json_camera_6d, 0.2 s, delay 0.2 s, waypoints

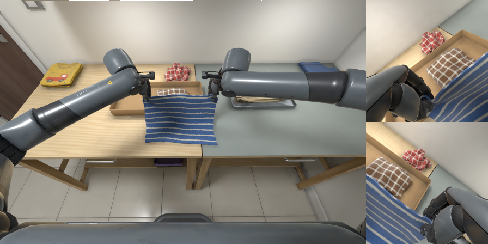R 127 -105 666, -6 72 70, -2 -70 72, 1, tips 16 41 122, 25 59 124, 6 57 124, -14 43 56. L -156 -104 667, 7 71 70, -1 70 -71, 0, tips 16 -44 121, 25 -58 124, 6 -54 122, -14 -43 56. Base. Head 0 54. Camera 634, 0 -58 -81
{"right": {"position": [0.127, -0.105, 0.666], "rotation": [-0.998, -0.032, -0.054, -0.016, -0.697, 0.717], "gripper": 0.001, "thumb": [0.016, 0.041, 0.122], "index": [0.025, 0.059, 0.124], "middle": [0.006, 0.057, 0.124], "ring": [-0.014, 0.043, 0.056]}, "left": {"position": [-0.156, -0.104, 0.667], "rotation": [0.998, -0.039, -0.054, -0.012, 0.700, -0.714], "gripper": 0.000, "thumb": [0.016, -0.044, 0.121], "index": [0.025, -0.058, 0.124], "middle": [0.006, -0.054, 0.122], "ring": [-0.014, -0.043, 0.056]}, "base": [0.000, 0.000, 0.000], "head": [-0.001, 0.949]}

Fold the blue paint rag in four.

{"right": {"position": [0.127, -0.105, 0.667], "rotation": [-0.998, -0.033, -0.054, -0.016, -0.693, 0.721], "gripper": 0.000, "thumb": [0.021, 0.069, 0.107], "index": [0.023, 0.041, 0.117], "middle": [0.006, 0.042, 0.116], "ring": [-0.013, 0.041, 0.058]}, "left": {"position": [-0.156, -0.104, 0.667], "rotation": [0.998, -0.036, -0.056, -0.015, 0.695, -0.719], "gripper": 0.000, "thumb": [0.021, -0.073, 0.105], "index": [0.024, -0.041, 0.116], "middle": [0.006, -0.042, 0.115], "ring": [-0.013, -0.043, 0.056]}, "base": [0.000, 0.000, 0.000], "head": [-0.001, 0.949]}
